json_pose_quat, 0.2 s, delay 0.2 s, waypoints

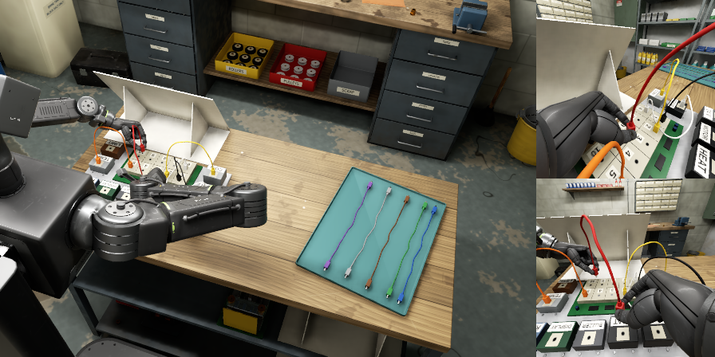R 434 -24 145, 23 63 -74, 94 -34 0, 1, tips 13 29 104, 13 48 105, 6 38 53, -8 36 47, -19 35 43. L 579 69 124, -33 -58 -74, -87 49 0, 1, tips 13 -30 105, 13 -50 105, 6 -38 53, -8 -36 47, -19 -35 43. Base. Camera -364 -618 1214, 65 17 -74, 31 -95 5
{"right": {"position": [0.434, -0.024, 0.145], "rotation": [0.206, -0.763, -0.538, -0.294], "gripper": 0.001, "thumb": [0.013, 0.029, 0.104], "index": [0.013, 0.048, 0.105], "middle": [0.006, 0.038, 0.053], "ring": [-0.008, 0.036, 0.047], "little": [-0.019, 0.035, 0.043]}, "left": {"position": [0.579, 0.069, 0.124], "rotation": [0.309, 0.470, -0.807, 0.181], "gripper": 0.001, "thumb": [0.013, -0.030, 0.105], "index": [0.013, -0.050, 0.105], "middle": [0.006, -0.038, 0.053], "ring": [-0.008, -0.036, 0.047], "little": [-0.019, -0.035, 0.043]}, "base": [0.000, 0.000, 0.000]}

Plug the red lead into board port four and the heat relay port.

{"right": {"position": [0.434, -0.024, 0.134], "rotation": [0.206, -0.762, -0.541, -0.291], "gripper": 0.000, "thumb": [0.016, 0.040, 0.101], "index": [0.016, 0.037, 0.101], "middle": [0.005, 0.038, 0.053], "little": [-0.018, 0.035, 0.043]}, "left": {"position": [0.580, 0.070, 0.111], "rotation": [0.308, 0.472, -0.806, 0.180], "gripper": 0.000, "thumb": [0.016, -0.044, 0.100], "index": [0.015, -0.037, 0.101], "middle": [0.006, -0.037, 0.054], "little": [-0.018, -0.035, 0.044]}, "base": [0.000, 0.001, 0.000]}
